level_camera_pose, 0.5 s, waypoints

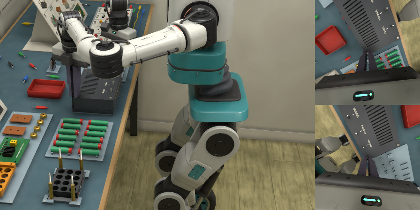R -109 906 1702, 0 100 0, -79 0 62, 7. L -245 906 1521, 0 100 0, 90 0 -43, 8. Base. Camera 984, 2 53 85, 100 -4 0
R473726675500600500421500562007 L439726630500600500590500457008 B500500500

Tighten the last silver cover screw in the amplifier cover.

R473726675500600500522500598000 L439727630500600500500500400000
